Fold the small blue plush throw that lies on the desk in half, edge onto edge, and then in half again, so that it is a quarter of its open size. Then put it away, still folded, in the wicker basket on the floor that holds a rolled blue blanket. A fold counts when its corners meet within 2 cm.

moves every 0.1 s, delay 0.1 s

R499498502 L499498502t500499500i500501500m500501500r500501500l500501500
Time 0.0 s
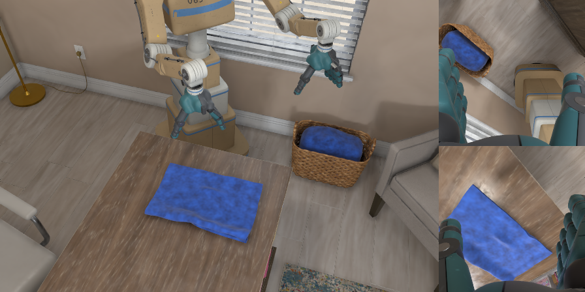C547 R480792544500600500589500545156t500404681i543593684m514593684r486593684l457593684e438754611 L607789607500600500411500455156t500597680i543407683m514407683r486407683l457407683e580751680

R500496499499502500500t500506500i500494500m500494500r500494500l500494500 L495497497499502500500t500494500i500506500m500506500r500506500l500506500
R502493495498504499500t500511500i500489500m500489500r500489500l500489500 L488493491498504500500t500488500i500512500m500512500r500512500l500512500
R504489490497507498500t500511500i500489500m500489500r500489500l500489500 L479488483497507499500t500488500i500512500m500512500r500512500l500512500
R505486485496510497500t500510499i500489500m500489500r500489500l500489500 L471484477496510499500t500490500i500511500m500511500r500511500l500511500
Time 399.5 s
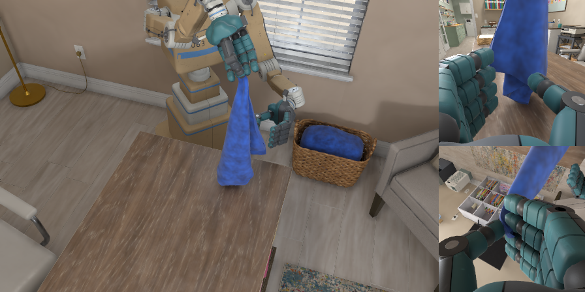C547 R521710524541575447528545585000t500477677i543500682m514500682r486500682l457500682e462723602 L548797542444497417417500556049t500539680i543464683m514464683r486464683l457464683e563819675

hold
hold
hold
L500497501
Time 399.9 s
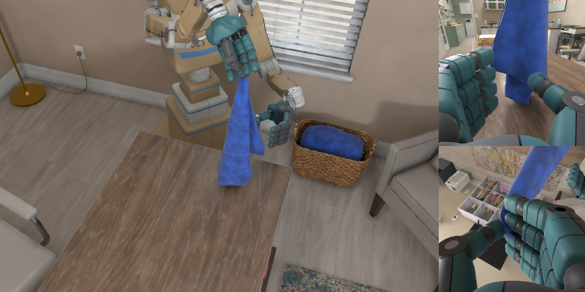C547 R521710524541575447528545585000t500477677i543500682m514500682r486500682l457500682e462723602 L547797542444497417417500556049t500539680i543464683m514464683r486464683l457464683e563819675

hold
L499498501499500500500
hold
hold
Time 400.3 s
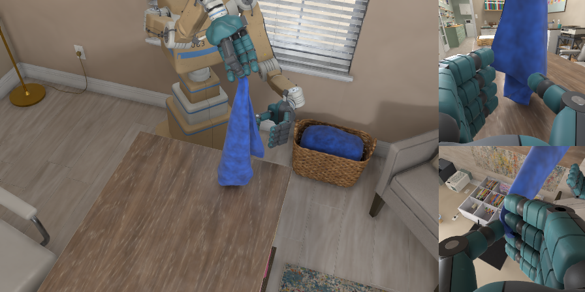C547 R521710524541575447529544585000t500477677i543500682m514500682r486500682l457500682e462723602 L547797541444496417417500556049t500539680i543464683m514464683r486464683l457464683e563819674

L500498502
hold
hold
hold
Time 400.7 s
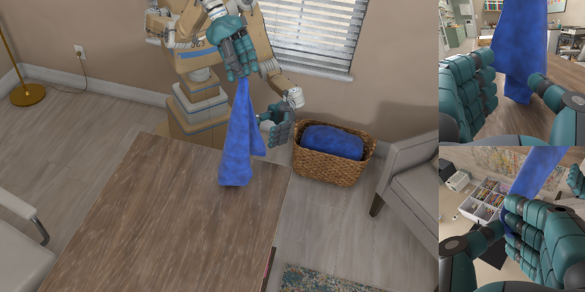C547 R521710524541575447529544585000t500477677i543500682m514500682r486500682l457500682e462723602 L547797541444496417417500556049t500539680i543464683m514464683r486464683l457464683e563819674

hold
hold
hold
hold
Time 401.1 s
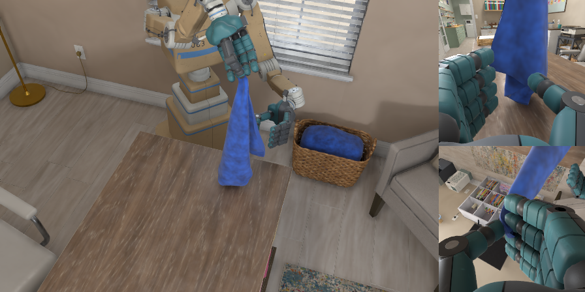C547 R521710524541575447529544585000t500477677i543500682m514500682r486500682l457500682e462723602 L547797541444496417417500556049t500539680i543464683m514464683r486464683l457464683e563819674

hold
hold
hold
hold
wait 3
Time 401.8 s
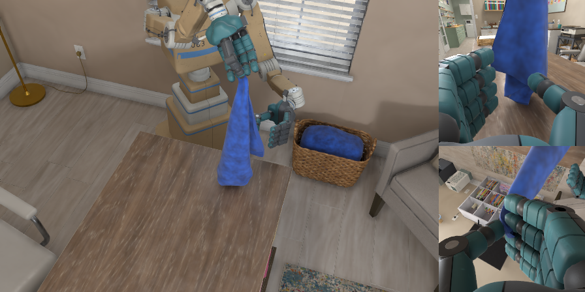C547 R521710524541575447529544585000t500477677i543500682m514500682r486500682l457500682e462723602 L547797541444496417417500556049t500539680i543464683m514464683r486464683l457464683e563819674

hold
hold
hold
hold
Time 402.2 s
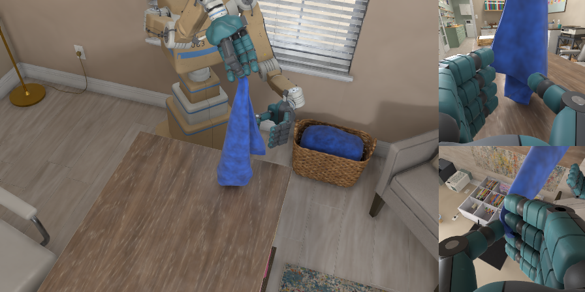C547 R521710524541575447529544585000t500477677i543500682m514500682r486500682l457500682e462723602 L547797541444496417417500556049t500539680i543464683m514464683r486464683l457464683e563819674

hold
R494497503497497502500 L499497504500502500500
R488495504495495503500 L498497505500504500500
R485494505495494504500 L497497506500504500500
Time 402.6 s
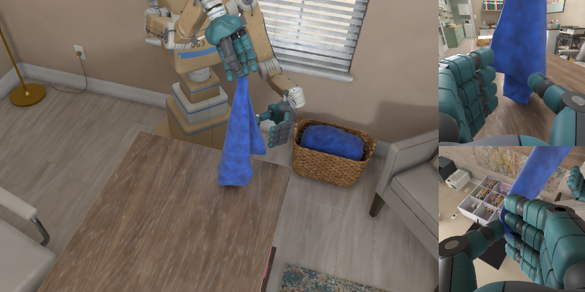C547 R519709525541574446524548584000t500477677i543500682m514500682r486500682l457500682e460725600 L547797542442496419419500558049t500539680i543464683m514464683r486464683l457464683e564818674

R485494505495494504500 L497497506500504500500
R486495505495494504500 L498497506500504500500
R487494505495494504500 L498497506500504500500
R486494505496494504500 L498497506500504500500
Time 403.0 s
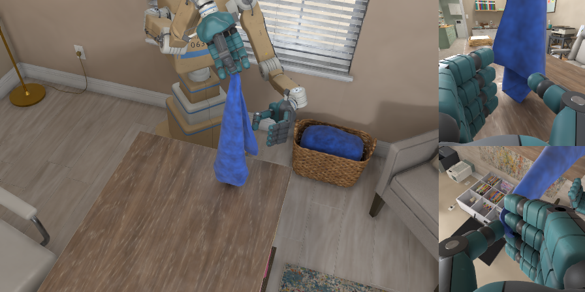C547 R512707526541572444513556582000t500477677i543500682m514500682r486500682l457500682e456728598 L546797544437497422422500563049t500539680i543464683m514464683r486464683l457464683e565817674

R486494505496494504500 L498496506500505500500
R486494504495495505500 L498497506500505500500
R486495504495495505500 L498497505500504500500
R487495505495494504500 L498498506500504500500
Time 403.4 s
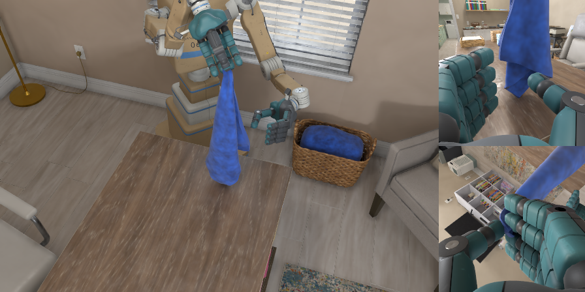C547 R506706527541571443503562578000t500477677i543500682m514500682r486500682l457500682e453729596 L545796546432497427427500568049t500539680i543464683m514464683r486464683l457464683e567815673

R488495505496494504500 L497496506500504500500
R489494505496495504500 L498497505500504500500
R491494504496496503500 L499497504500503500500
R495497503
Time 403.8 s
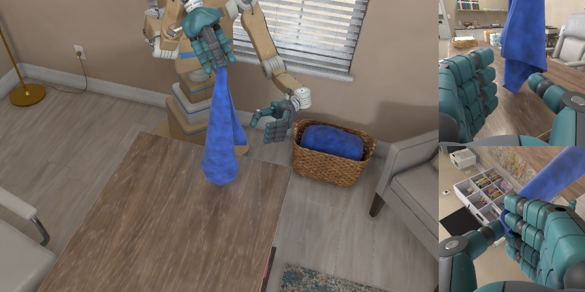C547 R502704528542569441493567574000t500477677i543500682m514500682r486500682l457500682e449730595 L545796547428496431431500572049t500539680i543464683m514464683r486464683l457464683e568813672

R498498502
hold
hold
hold
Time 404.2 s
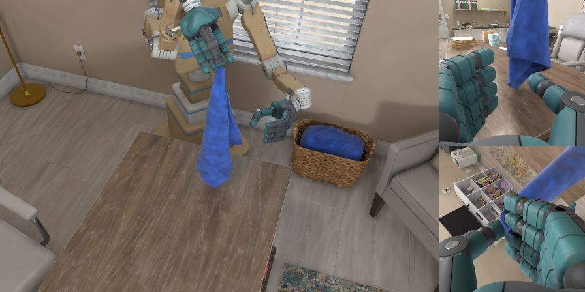C547 R501704528542569441493567574000t500477677i543500682m514500682r486500682l457500682e449730595 L545796547428497431431500572049t500539680i543464683m514464683r486464683l457464683e568813672

hold
R501498503
hold
R501497503
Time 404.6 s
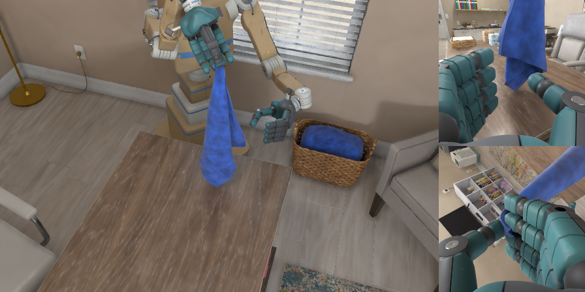C547 R501704528542569441493567574000t500477677i543500682m514500682r486500682l457500682e449730595 L545796547428497431431500572049t500539680i543464683m514464683r486464683l457464683e568813672

hold
hold
L499498502
hold
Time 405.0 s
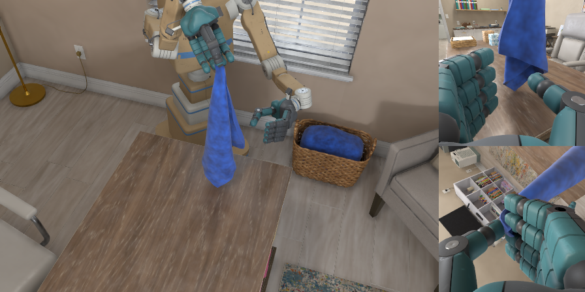C547 R501704528542569441493567574000t500477677i543500682m514500682r486500682l457500682e449730595 L545796547428497431431500572049t500539680i543464683m514464683r486464683l457464683e568813672

hold
hold
hold
hold
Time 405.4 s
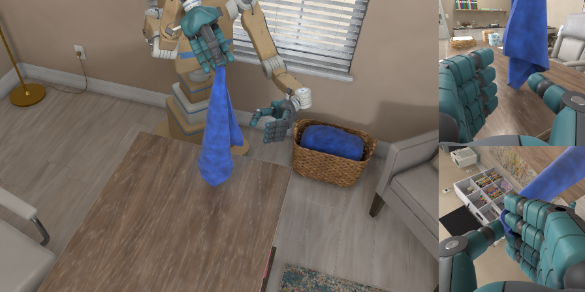C547 R501704528542569441493567574000t500477677i543500682m514500682r486500682l457500682e449730595 L544796547428497431431500572049t500539680i543464683m514464683r486464683l457464683e568813672

hold
hold
hold
hold
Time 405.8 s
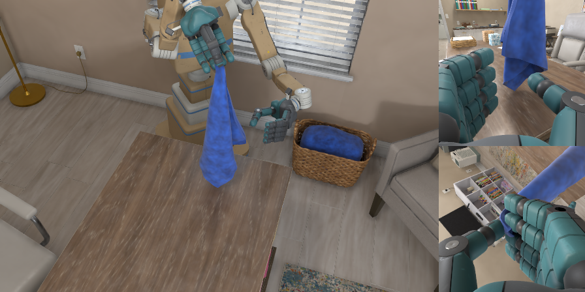C547 R501704528542569441493567574000t500477677i543500682m514500682r486500682l457500682e449730595 L544796547428497431431500572049t500539680i543464683m514464683r486464683l457464683e568813672

hold
hold
hold
hold
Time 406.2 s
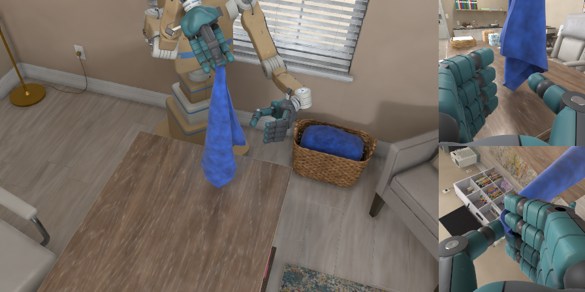C547 R501704528542569441493567574000t500477677i543500682m514500682r486500682l457500682e449730595 L544796547428497431431500572049t500539680i543464683m514464683r486464683l457464683e568813672

hold
hold
hold
hold
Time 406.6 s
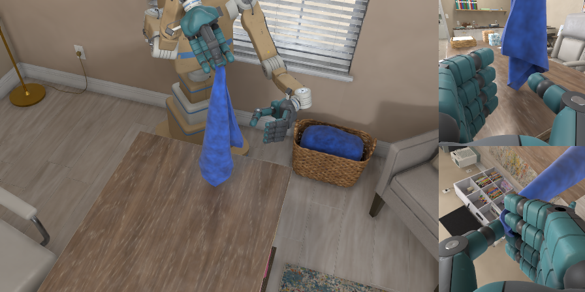C547 R501704528542569441493567574000t500477677i543500682m514500682r486500682l457500682e449730595 L544796547428497431431500572049t500539680i543464683m514464683r486464683l457464683e568813672

hold
hold
hold
hold
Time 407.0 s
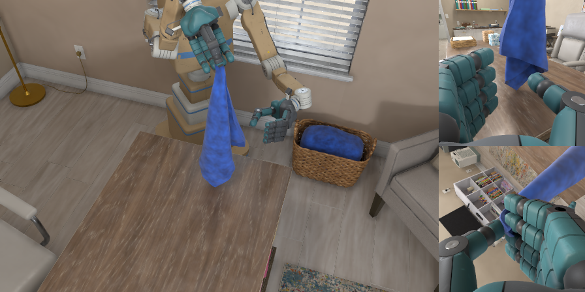C547 R501704528542569441493567574000t500477677i543500682m514500682r486500682l457500682e449730595 L544796547428497431431500572049t500539680i543464683m514464683r486464683l457464683e568813672

hold
hold
hold
hold
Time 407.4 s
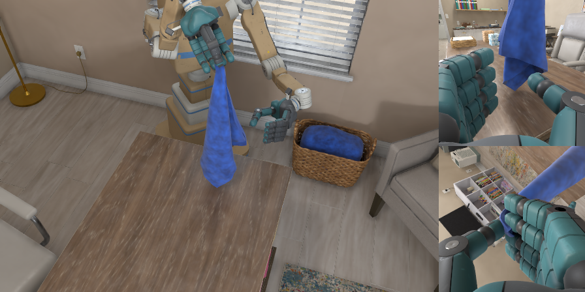C547 R501704528542569441493567574000t500477677i543500682m514500682r486500682l457500682e449730595 L544796547428497431431500572049t500539680i543464683m514464683r486464683l457464683e568813672

hold
hold
hold
hold
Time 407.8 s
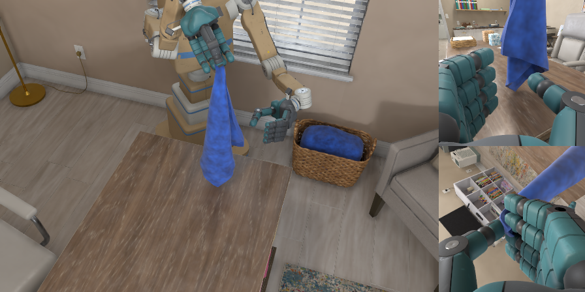C547 R501704528542569441493567574000t500477677i543500682m514500682r486500682l457500682e449730595 L544796547428497431431500572049t500539680i543464683m514464683r486464683l457464683e568813672

hold
hold
hold
hold
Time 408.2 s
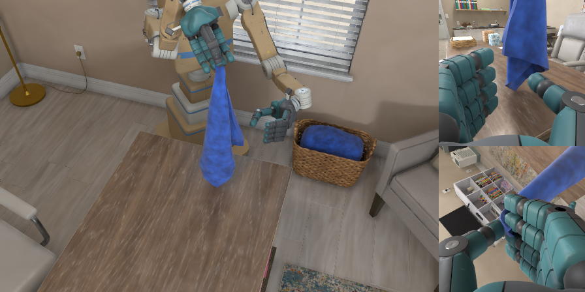C547 R501704528542569441493567574000t500477677i543500682m514500682r486500682l457500682e449730595 L544796547428497431431500572049t500539680i543464683m514464683r486464683l457464683e568813672

hold
hold
hold
hold
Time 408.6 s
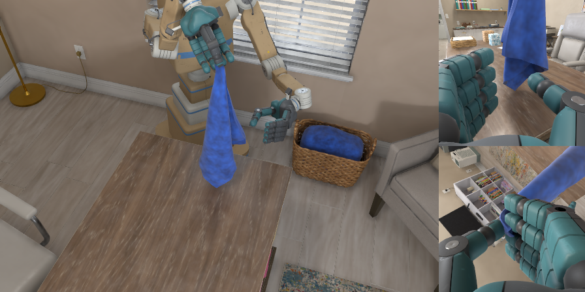C547 R501704528542569441493567574000t500477677i543500682m514500682r486500682l457500682e449730595 L544796547428497431431500572049t500539680i543464683m514464683r486464683l457464683e568813672

hold
hold
hold
hold
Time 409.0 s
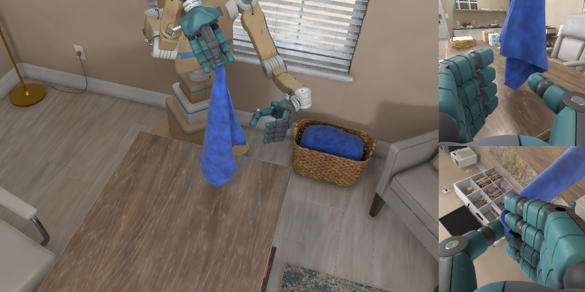C547 R501704528542569441493567574000t500477677i543500682m514500682r486500682l457500682e449730595 L544796547428497431431500572049t500539680i543464683m514464683r486464683l457464683e568813672

hold
hold
hold
hold
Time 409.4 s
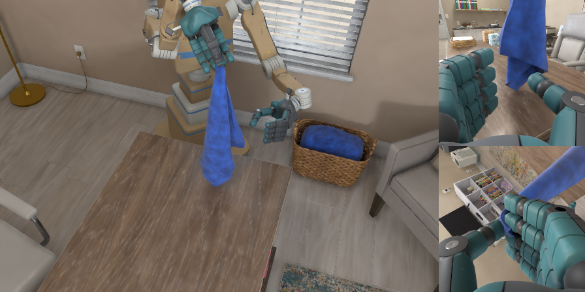C547 R501704528542569441493567574000t500477677i543500682m514500682r486500682l457500682e449730595 L544796547428497431431500572049t500539680i543464683m514464683r486464683l457464683e568813672

hold
hold
R498498507500496498500 L498498506500502500500
R496498512499492497500 L497497510500504500500
R493498514499490496500 L495496513500506500500
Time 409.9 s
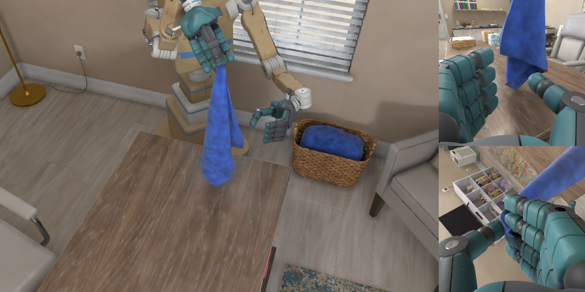C547 R501704530545569443491567574000t500477677i543500682m514500682r486500682l457500682e446732594 L544796548427497432432500573049t500539680i543464683m514464683r486464683l457464683e568813672

R492498516499488495500 L494496514500507500500
R492499517499487494500 L494496515499507500500
R492499518499486494500 L494496515500507500500
R492498518499486494500 L495496515500507500500
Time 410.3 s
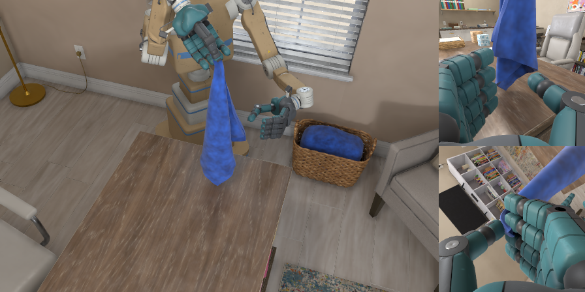C547 R498704536559563450484570570000t500477677i543500682m514500682r486500682l457500682e434737591 L542795554420496439439500580049t500539680i543464683m514464683r486464683l457464683e570813672

R493497518499486494500 L495495515500507500500
R493498518500486494500 L494496515500507500500
R493498518500486494500 L494496515500507500500
R492498518499487494500 L494496515500507500500
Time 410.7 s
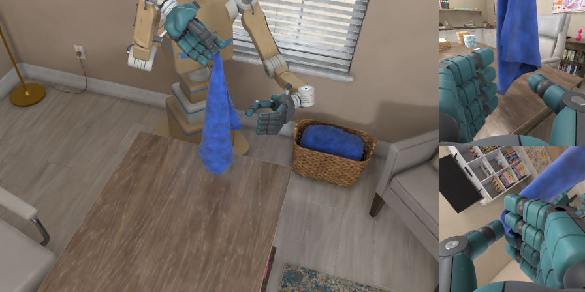C547 R495703544573557463477572565000t500477677i543500682m514500682r486500682l457500682e422741590 L539794560415497448448500585049t500539680i543464683m514464683r486464683l457464683e571812673

R492498518499487494500 L495496515500508500500
R493498518499486494500 L495496515500508500500
R493498518499486494500 L495496515500507500500
R494498516499487494500 L495496514499506500500
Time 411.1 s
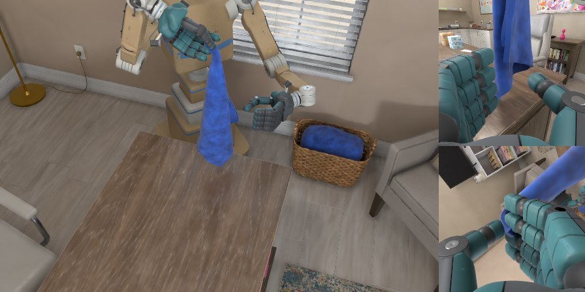C547 R492703551584550477471575559000t500477677i543500682m514500682r486500682l457500682e412744591 L537793566409497458458500591049t500539680i543464683m514464683r486464683l457464683e571811672

R494498515499488495500 L495496513499506500500
R495498513500490496500 L496497511500505500500
R497498510500493496500 L497497508500504500500
R499498506 L498497506
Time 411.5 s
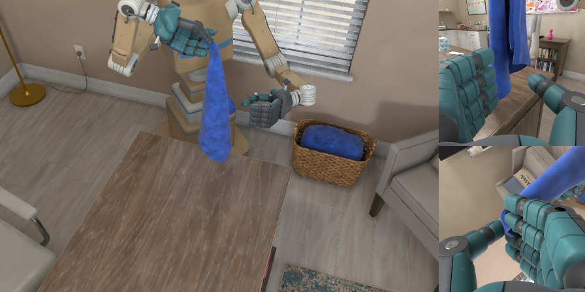C547 R489703557589544491468578553000t500477677i543500682m514500682r486500682l457500682e406747592 L535792571407497465465500594049t500539680i543464683m514464683r486464683l457464683e571811672

hold
hold
hold
hold
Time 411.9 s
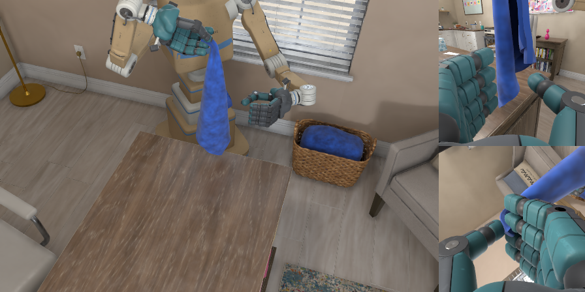C547 R489703557590542492468579553000t500477677i543500682m514500682r486500682l457500682e406747592 L534792571406497466466500594049t500539680i543464683m514464683r486464683l457464683e571811672

hold
hold
hold
hold
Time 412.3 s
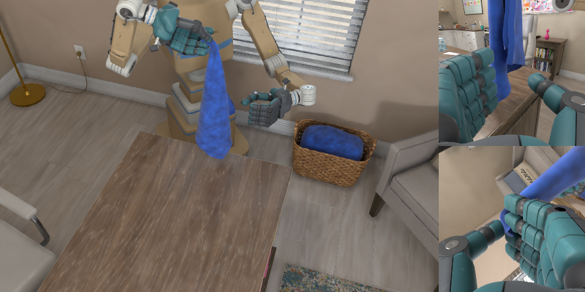C547 R489703557590543492468578553000t500477677i543500682m514500682r486500682l457500682e406747592 L534792571406497466466500594049t500539680i543464683m514464683r486464683l457464683e571811672

hold
hold
hold
hold
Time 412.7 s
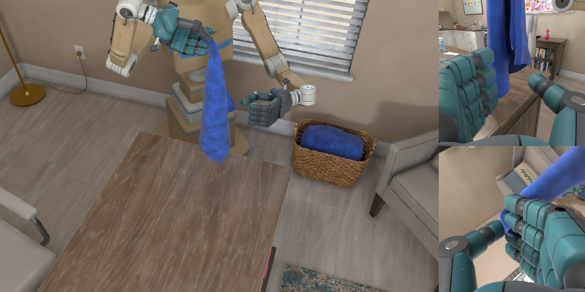C547 R489703557590543492468578553000t500477677i543500682m514500682r486500682l457500682e406747592 L534792571406497466466500594049t500539680i543464683m514464683r486464683l457464683e571811672

hold
hold
hold
hold
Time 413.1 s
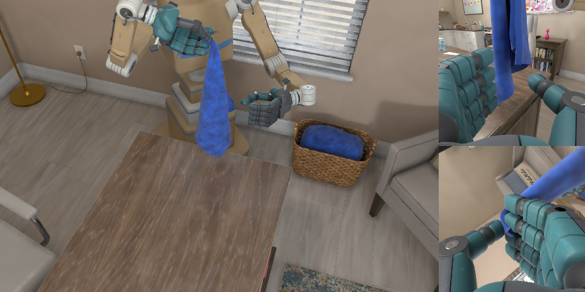C547 R489703557590543492468578553000t500477677i543500682m514500682r486500682l457500682e406747592 L534792571406497466466500594049t500539680i543464683m514464683r486464683l457464683e571811672

hold
hold
hold
hold
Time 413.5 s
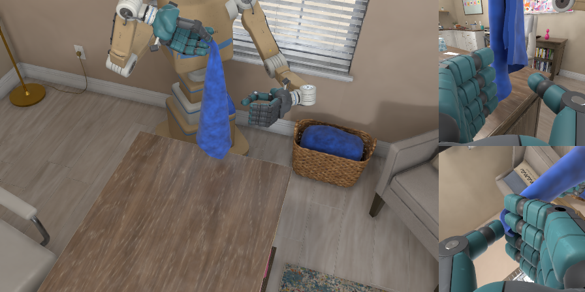C547 R489703557590543492468578553000t500477677i543500682m514500682r486500682l457500682e406747592 L534792571406497466466500594049t500539680i543464683m514464683r486464683l457464683e571811672

hold
hold
hold
hold
